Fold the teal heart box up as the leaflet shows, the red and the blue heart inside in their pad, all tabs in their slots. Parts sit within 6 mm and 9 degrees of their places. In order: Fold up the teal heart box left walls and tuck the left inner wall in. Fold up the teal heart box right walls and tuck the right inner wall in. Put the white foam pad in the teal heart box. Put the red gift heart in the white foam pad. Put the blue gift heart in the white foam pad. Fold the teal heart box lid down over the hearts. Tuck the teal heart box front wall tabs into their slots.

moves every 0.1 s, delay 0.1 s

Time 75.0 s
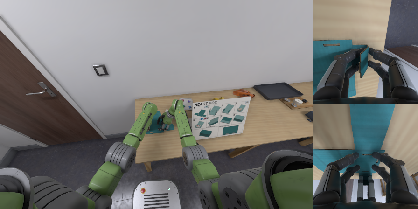C550 R505686349460591494516500401030t518477647i518523647m482523647r482477647e540631277 L467689344474596498404474491002t518512645i518494643m482494643r482512646e460616275 E497549

Lt500501499i500497500m500497500r500501499
Li500496500m500496500
L500500500501500498500m500497501
L495500499502499487500i500497501m500497501r500498499
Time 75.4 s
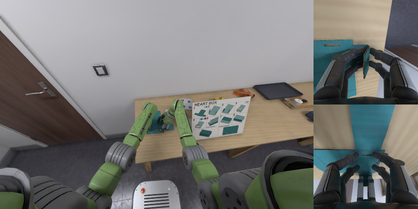C550 R505686349460591494516500401030t518477647i518523647m482523647r482477647e540631277 L467689344474597498404474491007t518515645i518492642m482492642r482515645e460616275 E497549

L491499498503499474500t500502500i500492502m500493502r500501499
Rt500497501 L495497499503500467500t500510501i500484503m500483503r500510500
L502496500504501466500t500507501i500487504m500485504r500507501
L509496502503500477500t500509502i500488503m500486503r500510502
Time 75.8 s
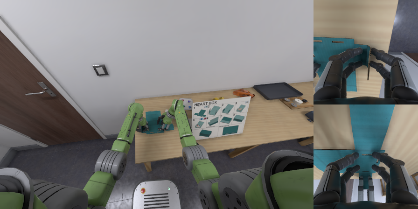C550 R505686349460591494516500401030t518477647i518523647m482523647r482477647e540631277 L467689344513599502401513490023t518520645i518481645m482481645r482519645e452619268 E497549

L513496502501500490500t500511501i500489501m500489501r500511502
L512494501500500498500t500511501i500490500m500491500r500513501
L509493500500500503500t500509500r500511500
L508492500499500506500t500505500i500496500r500507500
